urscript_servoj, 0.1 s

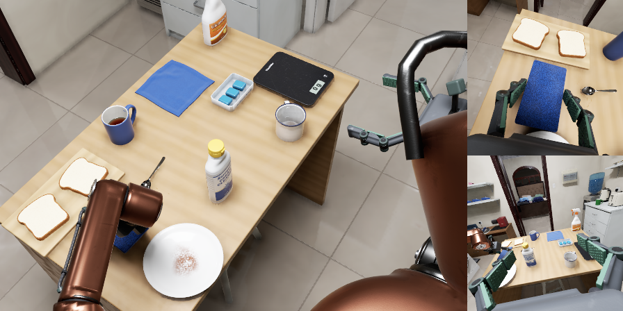R joints -14 42 89 140 -89 86 -3, 319 -488 401, 97 -5 -26, -3 -99 10, 138. L joints 89 16 -75 57 -125 67 63, 756 -103 72, 56 -2 -83, -4 -100 0, 90. Torso joints 340. Camera 140 198 1135, 36 -48 -80, -83 -56 -4
servoj([-0.2423, 0.7312, 1.5604, 2.4521, -1.5616, 1.4947, -0.0522]) # right
rq_move(0) # right
servoj([1.5553, 0.2843, -1.3033, 0.9998, -2.1761, 1.1743, 1.1017]) # left
rq_move(89) # left
set_torso([0.340])

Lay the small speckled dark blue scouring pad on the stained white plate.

servoj([-0.2430, 0.7329, 1.5612, 2.4528, -1.5622, 1.4954, -0.0499]) # right
servoj([1.5291, 0.3921, -1.3244, 1.2882, -2.1696, 1.1662, 1.0898]) # left
